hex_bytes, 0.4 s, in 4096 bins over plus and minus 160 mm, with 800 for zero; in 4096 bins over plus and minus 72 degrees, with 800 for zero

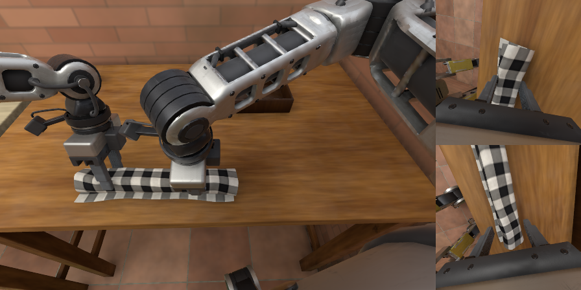R -41 343 213, 0 97 23, 0 -23 97, 63. L -225 379 229, -1 96 -27, 0 27 96, 45. Base. Head -19 50. Camera 415, 0 77 64, 100 0 0

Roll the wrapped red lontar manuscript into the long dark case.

8028049739407FE7FF62B7FE7A88456797F7803AFF800800800800800
